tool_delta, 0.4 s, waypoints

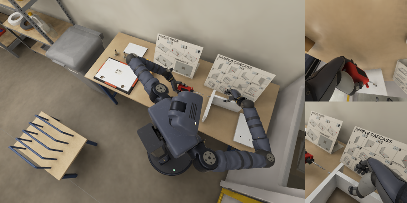R 424 1113 501, -38 91 18, 29 -7 96, 49, tips 15 15 124, 21 79 126, 4 79 125, -13 80 122, -27 82 110. L 143 1186 628, 91 3 -40, 19 -91 38, 35, tips 17 -23 124, 22 -73 126, 4 -73 126, -13 -63 120, -27 -67 109. Base. Camera 1282, -10 91 40, 99 11 0

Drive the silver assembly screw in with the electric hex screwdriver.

R501499532500500500501t500500500i500500500m500500500r500501500l500500500 L499500500500500500485t505454479i498532489m501518493r500500501l500500500 B500500500
